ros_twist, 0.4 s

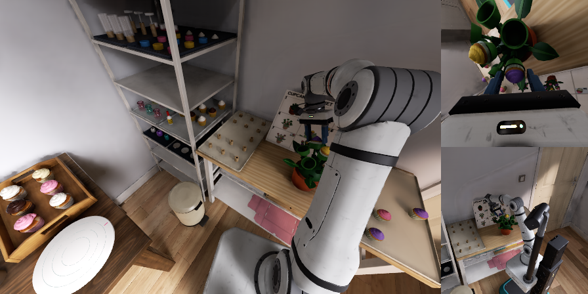R 555 -51 206, -34 -40 -85, 54 66 -52, 54. Base. Camera -2 177 641, 64 23 -74, 34 -94 0

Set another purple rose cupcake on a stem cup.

twist: {linear: {x: 0.039, y: -0.006, z: 0.139}, angular: {x: 0.02, y: -0.13, z: -0.04}}
gripper: {position: 0.062}
cmd_vel: {linear: {x: 0.000, y: 0.000}, angular: {z: 0.000}}
